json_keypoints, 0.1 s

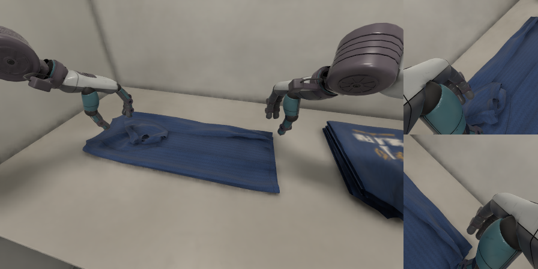R 674 -232 951, 9 0 -100, 99 9 9, 53, tips 21 22 154, 30 95 155, 6 95 155. L 691 271 952, 7 -6 -100, -80 59 -9, 56, tips 21 -20 153, 30 -96 154, 6 -96 154. Base. Head 0 40. Camera 261 0 1243, 77 0 -64, 0 -100 0
{"right": {"points": [663.9, -232.0, 1070.8, 638.0, -234.9, 948.1, 710.3, -228.6, 954.3], "thumb": [20.8, 21.8, 153.5], "index": [30.1, 95.1, 154.7], "middle": [5.7, 95.1, 154.8]}, "left": {"points": [682.4, 278.0, 1071.2, 660.4, 293.7, 948.4, 720.8, 248.8, 955.1], "thumb": [20.8, -20.3, 153.2], "index": [29.8, -96.2, 154.4], "middle": [5.7, -96.3, 154.3]}, "base": [0.0, 0.0, 0.000], "head": [0.001, 0.698]}

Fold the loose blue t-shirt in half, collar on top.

{"right": {"points": [670.9, -234.7, 1066.8, 636.3, -241.7, 943.8, 723.7, -225.5, 950.6], "thumb": [21.8, 13.4, 153.5], "index": [30.1, 102.5, 154.7], "middle": [5.7, 102.6, 154.8]}, "left": {"points": [675.1, 259.5, 1070.2, 646.2, 277.8, 946.7, 721.2, 228.9, 954.7], "thumb": [20.9, -12.7, 153.2], "index": [29.8, -102.8, 154.4], "middle": [5.7, -102.9, 154.3]}}
